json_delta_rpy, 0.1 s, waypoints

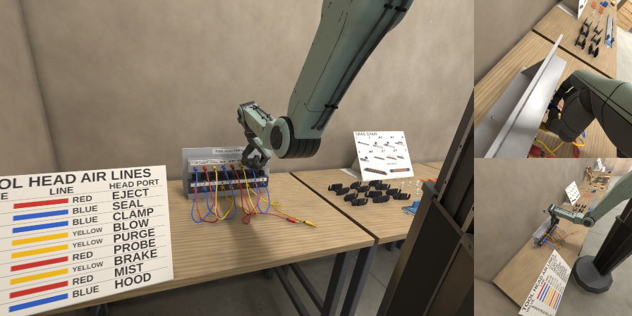R 433 -436 142, 33 14 -93, -71 -61 -34, 0, tips 22 43 128, 25 68 130, 8 54 76, -13 51 68. Base. Camera 103 386 491, 41 -85 -32, -89 -45 6

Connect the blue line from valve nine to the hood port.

{"arm": {"position": {"x": 7.9, "y": -5.1, "z": 1.3}, "rotation": {"roll": 0.4, "pitch": 0.0, "yaw": 0.1}, "thumb": {"thumb_x": 3.4, "thumb_y": 17.2, "thumb_z": -9.4}, "index": {"index_x": 3.1, "index_y": -18.9, "index_z": -11.7}, "middle": {"middle_x": 0.0, "middle_y": 0.1, "middle_z": 0.3}, "ring": {"ring_x": 0.0, "ring_y": 0.0, "ring_z": 1.2}}, "base": {"forward": -0.9, "left": 0.0, "turn_left": 0.0}}
